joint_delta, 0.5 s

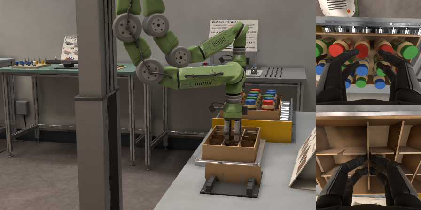R joints -16 -9 24 78 143 113 74, 426 -99 -2, 0 1 -100, 9 100 1, 0, tips 19 -6 146, 18 8 147, -18 7 146, -18 -7 146. L joints 24 2 22 93 111 158 -9, 442 360 136, 0 0 -100, 11 99 0, 44, tips 18 30 147, 18 -30 147, -18 -30 147, -18 30 147. Torso joints 848. Base. Camera 454 -1881 474, -17 97 -19, 99 17 -1

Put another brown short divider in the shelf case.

R499490516513486526487515t500488500i500511500m500511500r500489500 L500500500500500500500501t500500499i500500500m500500500r500500500 B500500500
